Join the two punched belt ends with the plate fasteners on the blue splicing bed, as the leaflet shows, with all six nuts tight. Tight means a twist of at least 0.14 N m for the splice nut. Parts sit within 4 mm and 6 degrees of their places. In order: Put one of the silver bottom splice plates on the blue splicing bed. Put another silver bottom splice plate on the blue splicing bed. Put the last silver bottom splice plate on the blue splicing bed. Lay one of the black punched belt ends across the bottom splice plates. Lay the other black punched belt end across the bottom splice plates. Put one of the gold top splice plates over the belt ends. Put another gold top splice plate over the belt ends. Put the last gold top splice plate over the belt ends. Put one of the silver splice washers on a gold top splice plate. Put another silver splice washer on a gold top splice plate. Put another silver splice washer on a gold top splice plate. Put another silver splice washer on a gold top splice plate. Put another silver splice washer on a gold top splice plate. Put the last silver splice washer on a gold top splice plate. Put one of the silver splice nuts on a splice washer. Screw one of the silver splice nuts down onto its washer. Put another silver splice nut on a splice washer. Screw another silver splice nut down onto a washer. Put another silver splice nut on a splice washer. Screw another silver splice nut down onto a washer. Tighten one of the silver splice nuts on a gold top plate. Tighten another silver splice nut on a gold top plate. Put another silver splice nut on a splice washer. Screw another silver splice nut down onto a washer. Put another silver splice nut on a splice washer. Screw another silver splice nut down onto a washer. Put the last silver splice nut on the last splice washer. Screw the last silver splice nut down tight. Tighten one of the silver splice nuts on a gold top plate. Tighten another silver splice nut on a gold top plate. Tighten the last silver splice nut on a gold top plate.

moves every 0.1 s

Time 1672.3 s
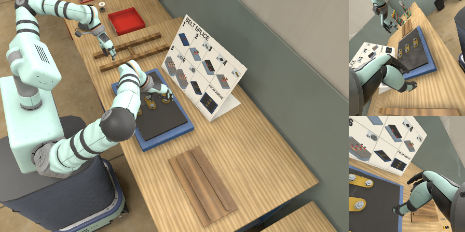C556 R488717414503600500600497502048t513499604i512581605m506537562e463651341 L425722481501600500421501562017t513481604i513440605m505463562e336678511

R501497498500499500500
hold
R499499499
hold
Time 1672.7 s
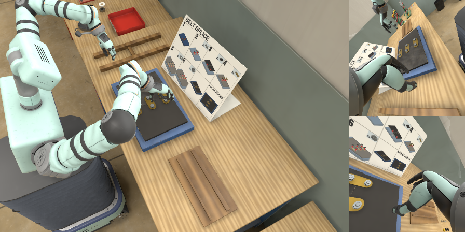C556 R488717414503600500600497503048t512498603i512581605m506537562e463651340 L425722481500600500421501562017t513481604i513440605m505463562e336678511

hold
hold
hold
hold
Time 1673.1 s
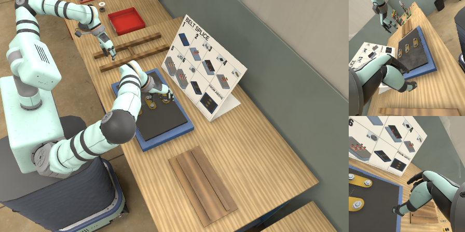C556 R488717413503600500600497503048t512498603i512581605m506537562e463651340 L425722481500600500421501562017t513481604i513440605m505463562e336678511

hold
hold
hold
hold
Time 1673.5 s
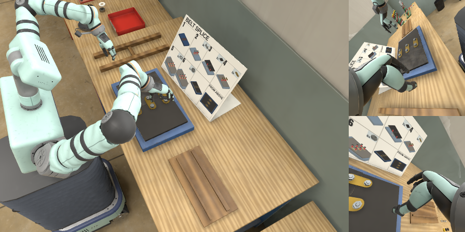C556 R488717413503600500600497503048t512498603i512581605m506537562e463651340 L425722481500600500421501562017t513481604i513440605m505463562e336678511

done
